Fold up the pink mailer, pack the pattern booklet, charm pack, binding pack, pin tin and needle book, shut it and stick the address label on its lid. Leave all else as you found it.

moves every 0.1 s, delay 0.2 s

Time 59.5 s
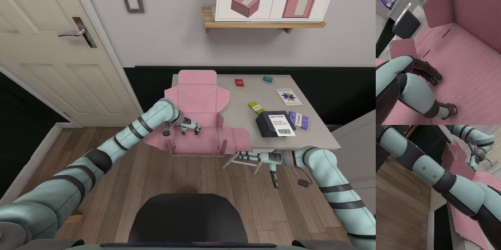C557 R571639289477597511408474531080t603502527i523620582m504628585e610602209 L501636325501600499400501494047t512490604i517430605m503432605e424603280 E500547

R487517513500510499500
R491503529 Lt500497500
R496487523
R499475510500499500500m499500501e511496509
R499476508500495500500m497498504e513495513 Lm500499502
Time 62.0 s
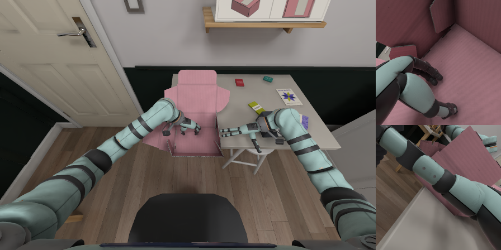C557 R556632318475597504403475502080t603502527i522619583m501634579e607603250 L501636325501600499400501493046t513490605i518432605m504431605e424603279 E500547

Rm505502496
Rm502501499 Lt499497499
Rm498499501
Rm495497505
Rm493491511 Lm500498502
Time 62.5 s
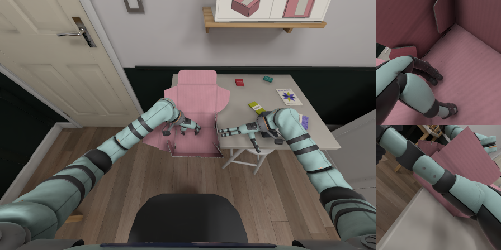C557 R555632318474597504403474503080t603502527i522619583m507636576e607603250 L501636325501600499400501493046t513490604i518432605m504431605e424603279 E500547

Rm492485517 Lt499496501
Rm493485516 Lm500498502
Rm497484514
Rm503493506
Rm509504496
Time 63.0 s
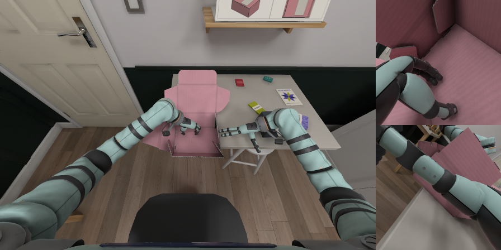C557 R555632318474596504404474502080t603502527i522620583m499623591e607603250 L501636325501600499400501493046t513490604i518431605m503431605e424603279 E500547

Rm514516484
Rm516515484
Rm513514483
Rm505513482 Li500499501
Rm493511484
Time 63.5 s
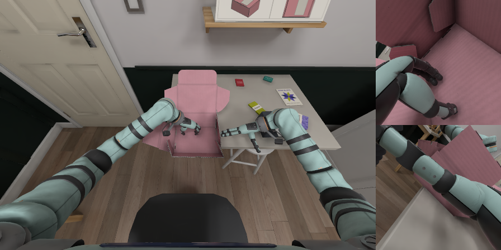C557 R555632318474597504403474502080t603502527i522620583m510625589e607603250 L501636325501600499400501493046t513490604i518432605m503432605e423603279 E500547

Rm484508489
Rm484500501
Rm484493510 Lm500497501
Rm484489513
Rm486485516 Lt500497500i501499500
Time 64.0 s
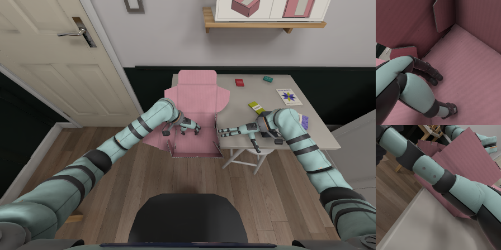C557 R555632318474597504403474502080t603502527i522620582m506637574e607603250 L501636325501600499400501493046t512490605i518432606m503431606e424603279 E500547

Rm494485517
Rm501485517 Li501499499
Rm509485517
Rm515485517 Lm500498501
Rm515485516 Li500501500
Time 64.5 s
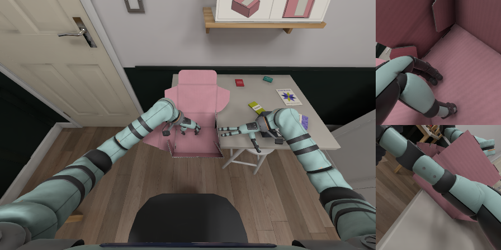C557 R555631318473596504404473501080t603502527i522620582m496633579e607603251 L501636325501600499400501493046t512489604i518431606m503431605e424603280 E500547

R500503499499500496500m515484516 Lt500498500m500498501
R503501498499499493500m515485515 Li499501500
R513498497499499487500m514484516
R524497497500498482500 Lm500498502
R535502498500498481500m507485516 Li499502501
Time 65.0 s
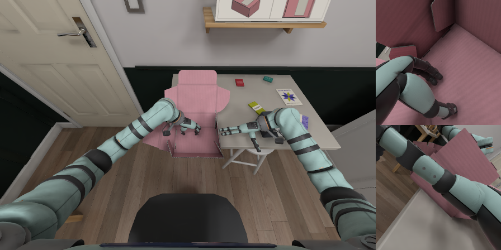C557 R555631318474597504403474504080t603502527i522620582m505633581e608602251 L501636325501600499400501494046t513490604i518431605m503431605e424603279 E500547

R542507497499499480500m500486516 Lt500498501
R547502493498500478500m493486517e519479494 Lm501499502
R547494491499501481500m488487515
R544487493500501491500m492502498 Lm501497501
R536488495500500501500m498507493
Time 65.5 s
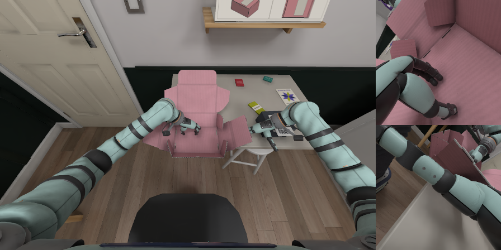C557 R575629317501600503400501504080t603502527i522621582m509624591e617592249 L501636325501600499400501494046t512491605i518432606m503432605e423603279 E500547

R519494498i500501499m503507493 Lt500497500i499501499
R505498500m503507493
hold
hold
R497487502500501504500t495492519i498486514m500474516 L503504499499503500500
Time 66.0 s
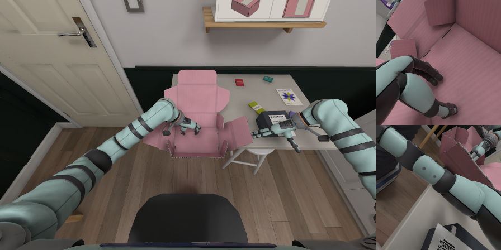C557 R590625314505600503400505505080t603502527i523621581m503626589e623585245 L501636325501600499400501493046t513490605i517432605m504432605e423603279 E500547

R496474504500502508500t480485544i495468524m500465519 L509498501499506500500i501499500
R496470504500502509500t457483559m500468515 L514497507500508500500
R496468503501502509500t433489553m500483505 L514498514500508500500t500499500m500496501
R496468503501502509500t429499533m500492501e502494503 L514500517500508499500t500502500
R494471503501503509500 L512501518501507499500m499498500
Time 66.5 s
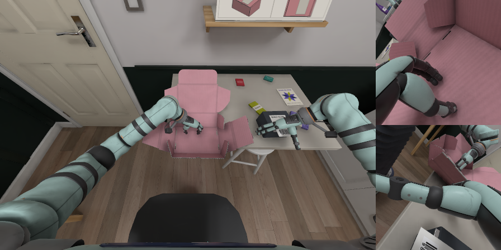C557 R589616315496600503400496508080t585491570i518596601m504597604e625581244 L505635325500600499400500501044t513488605i518432605m504431606e428601281 E500547

R489478502500505507500 L506501517501504500500
R483485501499507505500t492502501 L501501517
R479489501499509504500 L500501519
R479491501499510504500 L499501523m499499500
R479491501499510504500 L499501523
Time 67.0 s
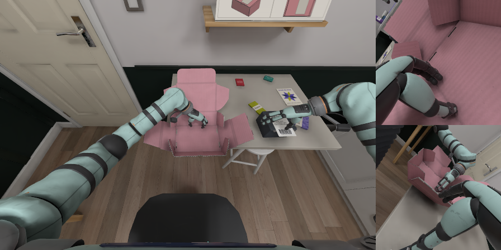C557 R584602317483598505403482516080t514489603i518590604m504589605e626579244 L510635336501600499401501511046t513489605i518432605m504430605e438595288 E500547

R479492501499510504500 L499501521m499500500
R478492501499510504500 L499501516t498501499
R478492500499510503500 L498501510t497501499
R478492500499510503500 L498501504
R478492500500510504500 L497498499500499500500t497501500m500500501
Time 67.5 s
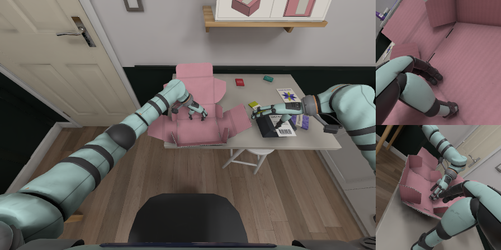C557 R572598318477597506409476535080t513489603i518589604m504589605e625581243 L510636347500600498401501511046t515489605i518432605m503430605e446587293 E500547

R478493500500510504500e495509500 L493485487500495500500m500501501
R477494499499510504500e494509502 L489468474500491500500t499500500
R474496498499510503500 L486457475500492500500t501499500
R473498497499510503500 L484452484500496500500
R473501497499510504500 L481453491499498500500m500500499
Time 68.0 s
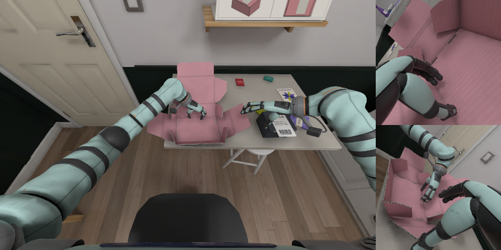C557 R560595318473596509420472552080t513489603i518589604m504589605e623584242 L508629343501600499400501504047t511491604i518432605m503431606e437590291 E500547

R473503498499510503500 L477457494499498500500
R472501498499510503500e489515507 L468463494
R470500497500510503500e486518508 L459470494
R470501496500510503500e484518509 L454477495497498497500
R470502496499510503500e481520510 L451484495495496495500
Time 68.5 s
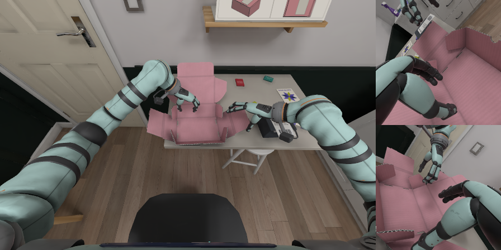C557 R545596318469594513433469568080t513489603i518589604m504589605e620589245 L496606338500600500400500499046t512490604i518432605m503431605e422584293 E500547

R470503496499510503500 L448491496494494493500
R471503496499510503500 L447495497493493491500e467506477
R471502496499510503500 L446498498492492490500
R471502496499510503500 L446500498492492490500
R471501495499510503500 L446500497492492490500
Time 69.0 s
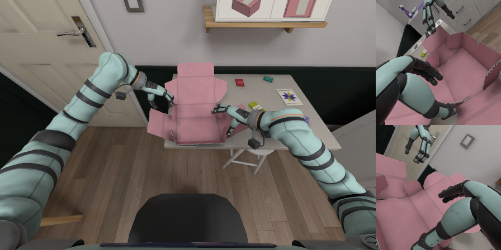C557 R531597317467593517448467579080t513489603i518589604m504589605e609600251 L473599336510599494401509491046t512490604i518432605m503431605e402583284 E500547

R471502494500509503500 L447501496492492490500
R471503494500508503500 L450507494492491489500
R472503493499507502500 L453513493492490489500e487509475
R472503492499507502500 L454517493492491488500
R471504492500507502500 L454519493492491488500
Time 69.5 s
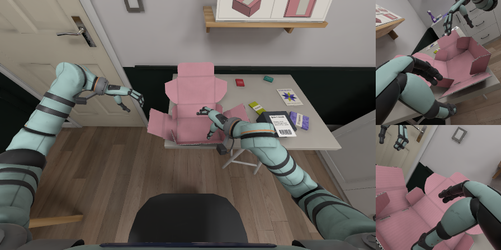C557 R513599315465591522467466588080t513489603i518589604m504589605e591611255 L442600334535592482409528471046t512490604i518432605m503431605e387584269 E500547

R471504492500506502500 L454521494491490489500
R472504492499506502500 L456522494491490489500
R473504493499506502500e470506499 L461521495491490488500
R472503493500506503500e478500508 L467520496492490488500e508510503
R472503494500507503500e483496514 L481522497492491489500e515516505
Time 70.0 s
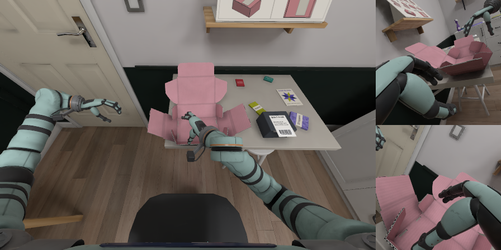C557 R497602311465590525480466592080t513489603i518589604m504589605e571619253 L417611330559578477425542449046t512490604i518432605m503431605e383588259 E500547

R473503494499507502500e479497511 L495524498491491489500e517517505
R473503493499506502500e473500501 L501523499491491488500e517516504
R474502492500505502500e472501496 L502520498492491489500e515514503
R484501494500503502500e483500497 L502512498495494494500e509508502
R495499497500501501500e495500500 Le504502502
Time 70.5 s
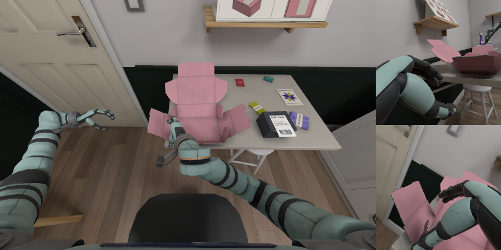C557 R481605308465589529494467594080t513489603i518589604m504589605e558619256 L408623329580557479447547429046t512490604i518432605m503431605e390595260 E500547

hold
hold
hold
R501499499
R502499499 L501497498
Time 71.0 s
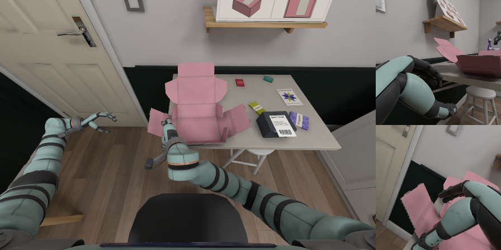C557 R477605307465589530497467594080t513489603i518589604m504589605e553619255 L408626329584551481454547425046t512490604i518432605m503431605e392598260 E500547

R503499498 L501496498
hold
hold
hold
Lt515514500i500501500m500501500
Lt514518499
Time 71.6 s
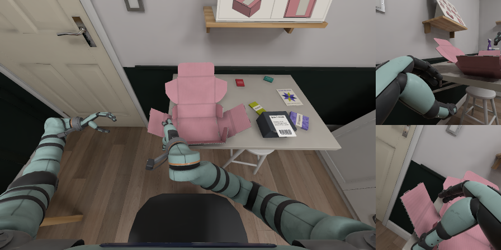C557 R477605307464589530497467594080t513489603i518589604m504589605e554619255 L408626329583552481454547425046t512490604i518432605m503431605e392598259 E500547

Lt514523496
Lt514521492
Lt513518490
Lt512511492
hold
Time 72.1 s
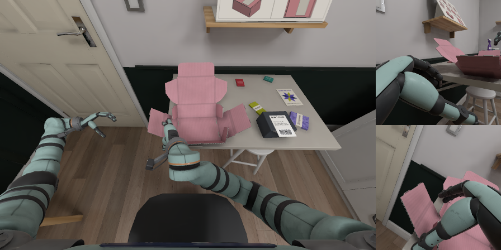C557 R477605307464589530497467594080t513489603i518589604m504589605e554619255 L408626329583552481454547425072t532517600i518432605m503432605e392598259 E500547

hold
hold
B500501496
B501504485
B503509470
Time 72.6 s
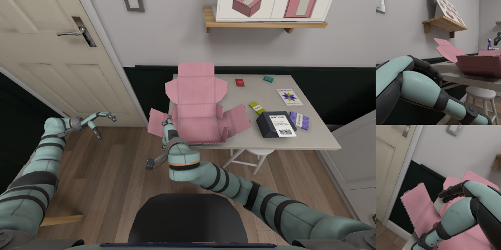C557 R477605307464589530497467594080t513489603i518589604m504589605e554619255 L408626329583552481454547425080t542524594i518433605m503432605e392598259 E500547

B505513456
B506515444
B507517436
B507519433
B507519434
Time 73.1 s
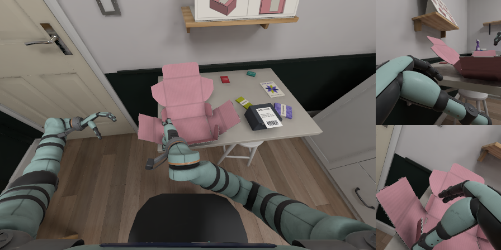C557 R477605307465589530497467594080t513489603i518589604m504589605e554619256 L408626329584551481454547425080t542524594i518433605m503432605e392598257 E500547

B506517438
B505514447
L502498498500500500500 B504511459
R502498499 B503508473
hold
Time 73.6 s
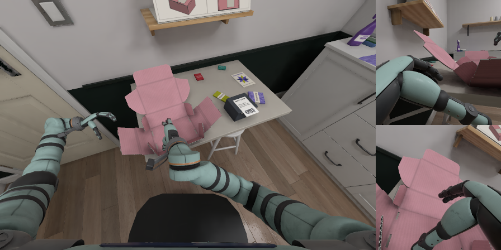C557 R478605307465589530497467594080t513489603i518589604m504589605e555619255 L409626329584551481454547425080t542524594i518433605m503432605e392598259 E500547

hold
hold
L501497499
hold
hold
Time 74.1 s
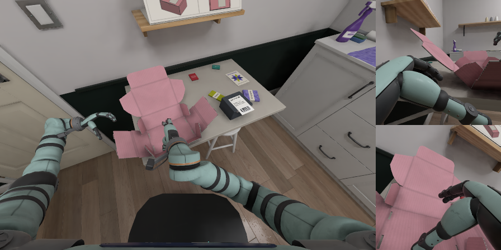C557 R477605307464588530497467594080t513489603i518589604m504589605e554619255 L408626329584551481454547425080t542524594i518433605m503432605e392598259 E500547

hold
hold
R507504494500498500500 L521504507500499500500e514511503
R513509490500496500500 L540510515500497500500e525519505
R513512492500496500500 L545511518500497500500
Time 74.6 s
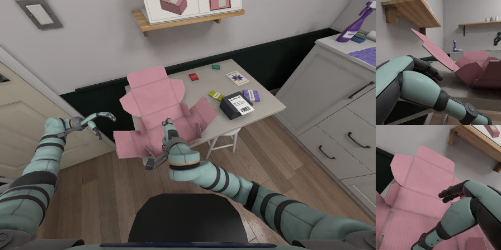C557 R478606306464589530496467594080t513489603i518589604m504589605e554619255 L409626330584551481454547425080t542524594i518433605m503432605e392598259 E500547

R508514496 L542510518501497501500
R503516498500499500500 L536507514
R500517500 L531502510500499500500
R499517501 L529500508
R500515501e509498503 L527499507
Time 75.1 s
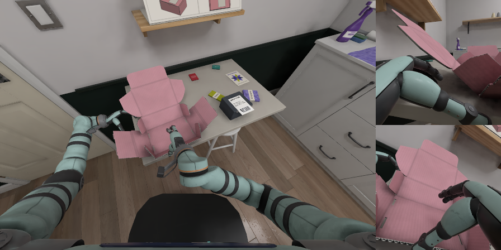C557 R481614304463589528492467594080t513489603i518589604m504589605e564620253 L431632339584552484457547423080t542524594i518433605m503432605e404606262 E500547

R501509500e507498504 L517498504
L506498501
hold
hold
hold
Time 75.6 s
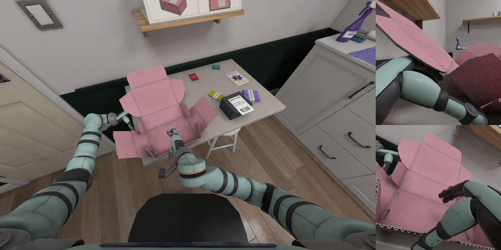C557 R481620304463589528492467594080t513489603i518589604m504589605e567619253 L440633342584552484457547423080t542524594i518433605m503432605e409608263 E500547

hold
hold
R501498500
hold
R501498499
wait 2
R499497503499502500500 L505496493500501499500
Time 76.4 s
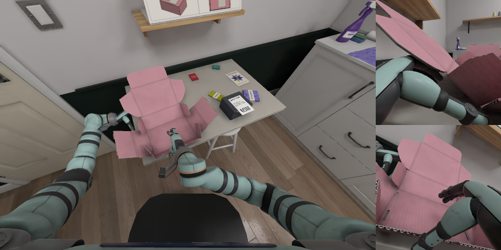C557 R481620305463589528492467594080t513489603i518589604m504589605e567619254 L440633342584551484457547423080t542524593i518433605m503432605e409608264 E500547

R497496507498504500500 L509495487500501498500
R496495509498504501500 L509495485500501498500
R496495509498504500500 L509496485500502497500
R495495509498505500500 L510496485500502497500
R495495510498505500500 L510496485500502498500i500500501
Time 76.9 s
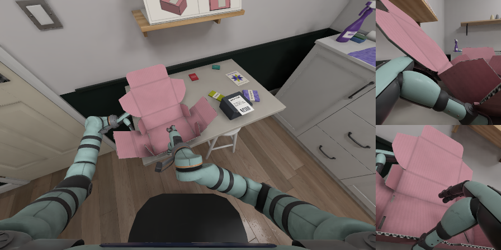C557 R480619308464589527497470595080t513489603i518589604m504589605e563619254 L443631337585549483457548423080t542524593i518433605m503432605e409611259 E500547

R495496510498504500500 L510496485500502497500
R496496510498504500500 L510496486499502497500
R497497506501503500500t501502501 L507499490t500499500
R499499502504502500500 L503501494t500498501i500502500
Rt503505502 L502501497t500496502i500503499
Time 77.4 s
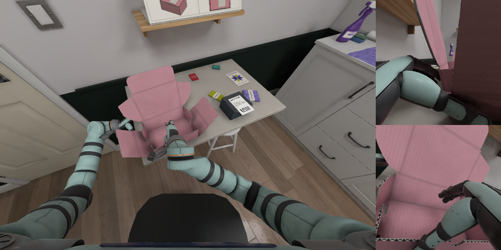C557 R477617314467591526504474596080t511487602i518589604m504589605e554619255 L448630330587545480457549424080t541524594i518432606m503432605e410614252 E500547

R500500500 Lt504496501
Rt504506502 Lt508497498i501505498
R500499500501500500500t504507502 Lt510498497
Lt509498497i502505499
Rt504507502 Lt507499498i501503500
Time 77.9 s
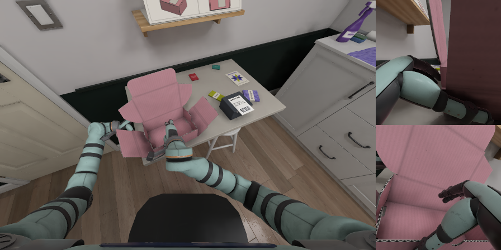C557 R477617314467590529505471595080t511487602i518589604m504589605e554619255 L448631329587545480457549424075t547520594i518433604m503432605e411615251 E500547

Rt504506502 Lt501499500i501502502
Lt498500501i500502502
Lt498500501i499502502
Rt503505502 Li498500501
Li498498500
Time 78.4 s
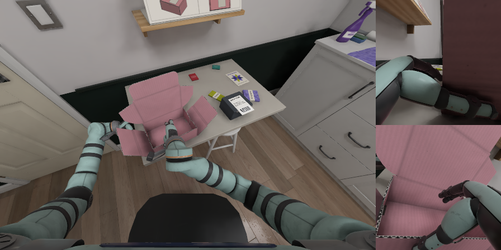C557 R477617314467590530505470595080t513490603i518589604m504589605e554619256 L448631329587545480457549424073t553519592i519434606m503432605e411615251 E500547

R501499499 Li499497499
Lt501500500i500496498
Li502496498
Li504498498
Rt501501500 Li504503498
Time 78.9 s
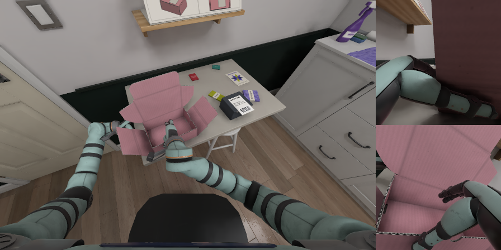C557 R477617314467590530505470595080t514492604i518589604m504589605e554619256 L448631329587545480457549424075t552518593i516430605m503432605e411615251 E500547

Rt500501500 Lt501500499i503508500
Rt500501500 Li501511501
Rt500501500 Lt502500499i500509502
Li498509502
Li497507501
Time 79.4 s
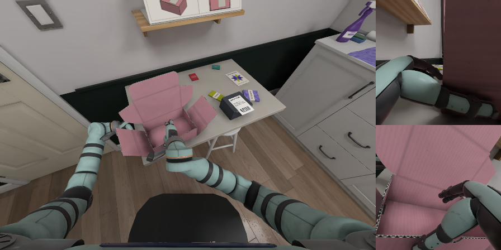C557 R477617314467590530505470595080t513489603i518589604m504589605e554619255 L448631329587545480457549424073t553519592i520434604m503432605e411615251 E500547

Li495503501
Rt501504501 Li496497500
Lt501499500i497491499
Li501491498
Li506492498
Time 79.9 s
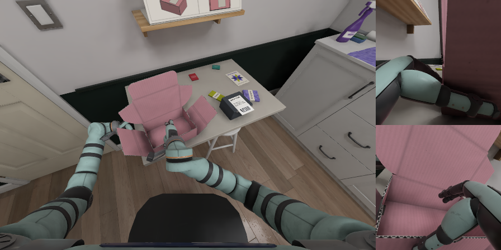C557 R477618314467590530505470595080t513490603i518589604m504589605e554619256 L448631329587545480457549424073t555519591i514436606m503432605e411615251 E500547

Li509492497
Rt502502500 Li508498498
Rt502503500 Li506505500
Li503509501
hold
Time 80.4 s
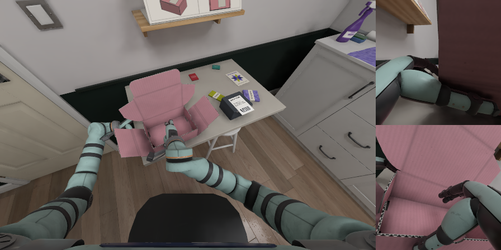C557 R477617314467590530505470595080t512491603i518589604m504589605e554619255 L448631329587545480457549424078t555519591i521425603m503432605e411615251 E500547

Lt501500499
Lt502500499
hold
Lt502500499
hold
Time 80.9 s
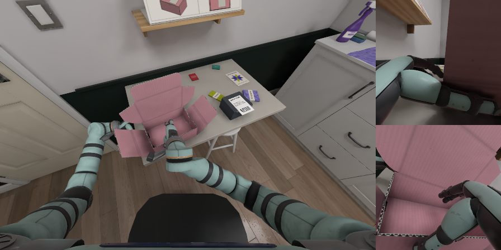C557 R477617314467590530505470595080t513491603i518589604m504589605e554619255 L448631329587545480457549424074t557519590i523431604m503432605e411615251 E500547

Lt502499499
Rt503502500 Lt502499499
Lt502499499
Lt502500499
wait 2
Lt501499499
Lt502499499
hold
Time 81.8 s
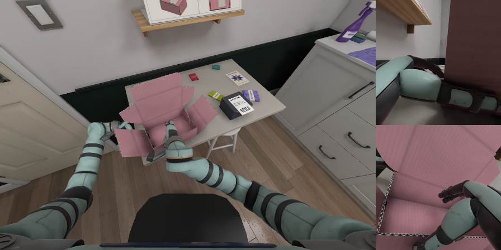C557 R477617314467590530505470595080t513491602i518589604m504589605e555619255 L448631329587545480457549424073t561517588i523431604m503432605e411615251 E500547

Lt502500499
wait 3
Lt502499499
hold
hold
Lt502499499
hold
hold
Lt502499499
hold
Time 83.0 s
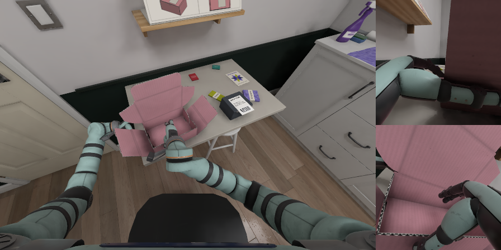C557 R477617314467590530505470595080t513491602i518589604m504589605e555619255 L448631329587545480457549424073t565517585i523432604m503432605e411615251 E500547

Rt502502501
Lt502499499
Rt502503501
Lt502499499
hold
Lt502499498
hold
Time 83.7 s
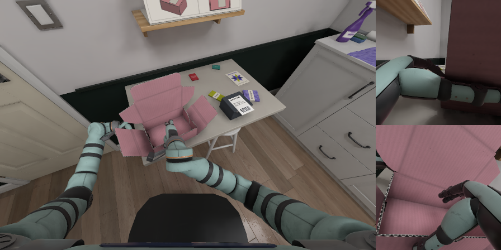C557 R477617314467590530505470595080t513491603i518589604m504589605e554619255 L448631329587545480457549424072t568516583i523432604m503432605e411615251 E500547

Lt502499499
Lt501499500
Lt500499501
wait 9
L502497498495497499500
L503497498489493498500
L503497497486492498500
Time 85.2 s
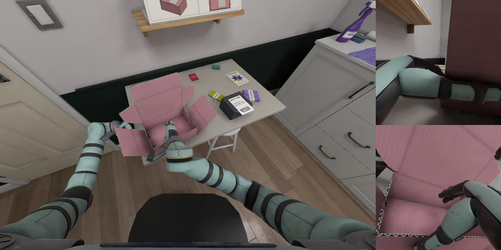C557 R477617314467590530505470595080t513491603i518589604m504589605e555619255 L448631329587545480457549424071t569516583i523432604m503432605e411615251 E500547

Rt501502500 L502496497486492497500
L502496498486492497500
L502496498486492497500
L503497497489489496500
L505498496491486496500
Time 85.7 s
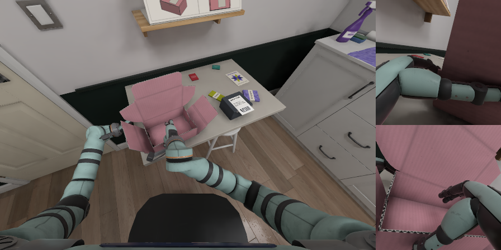C557 R477617314467590530505470595080t514493603i518589604m504589605e554619256 L449629329592536483471529409071t569516583i524433604m503432605e409616244 E500547

L505497496492485495500
L505496496493485495500
L504497497494487495500
L504498498495490495500
L503498498495491496500e511505489
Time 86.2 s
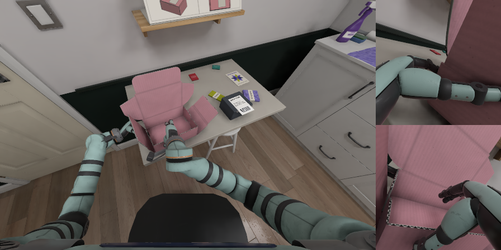C557 R477617314467590530505470595080t513493603i518589604m504589605e554619256 L451628328597526501497513401071t569516583i524432604m503432605e412620233 E500547

R501498500501501500500e501499503 L503497497494492496500
R502497500503506500500e497500499 L505496494490495495500
R502497500505509500500 L505496493488498494500
R501498499504507500500 L503497495492499496500
Lm501503501
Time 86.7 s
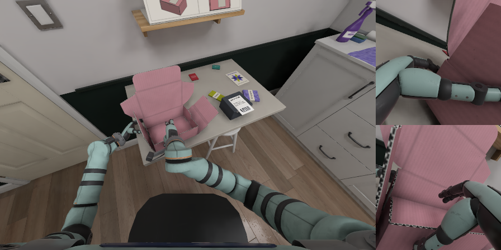C557 R477617315469589533509468594080t513493603i518589604m504589605e554619256 L453627327598518513513499401072t569516583i525431604m503432605e415621226 E500547

Lm501505501
Lm501508500
R500498500t503501500 Li500504500m500510499
Rt504501500 Li501504500m500512498
L503499498500500500500
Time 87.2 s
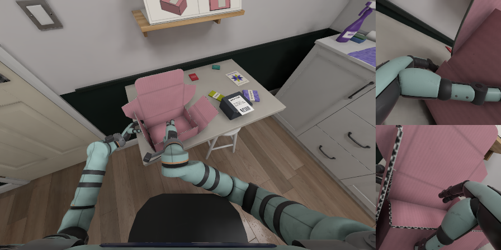C557 R477617315471588537514465593080t512492602i518589604m504589605e552619254 L453626327598515513514491401073t569516583i524431604m504430606e414621225 E500547

Rt505502501 L503499498499496500500
L504498497499493499500
Rt506503501 L505498497499491499500
L505499497499490499500m500498499
L506499497500488500500m500496498e516504486
